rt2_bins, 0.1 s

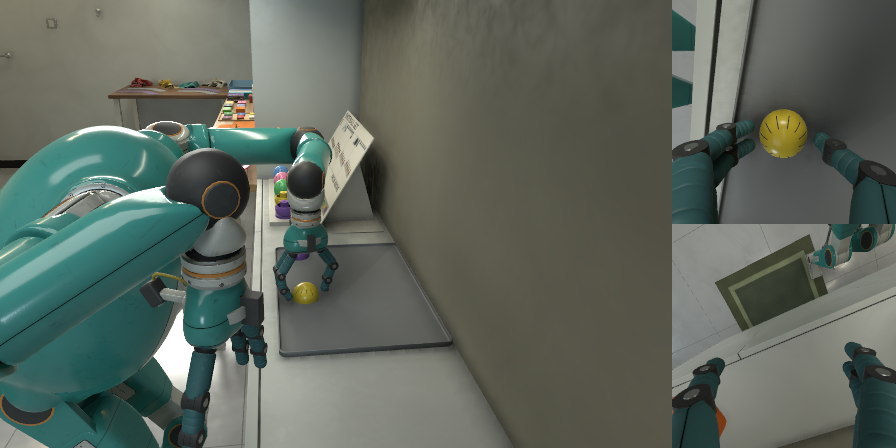R 250 -480 168, 0 0 -100, 36 93 0, 126, tips 0 -75 146, 12 74 147, -12 74 147. L 376 -14 27, 0 0 -100, 98 21 0, 64, tips 0 41 145, 12 -40 147, -12 -40 146. Base. Camera 301 -908 543, 14 91 -38, 99 -14 2

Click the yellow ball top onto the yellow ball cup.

0 128 128 128 128 128 128 0 128 128 128 128 128 128 128 128 128 128 128 127 128 128 128 125 128 128 128 128 128 128 128 128 128 128 128 128
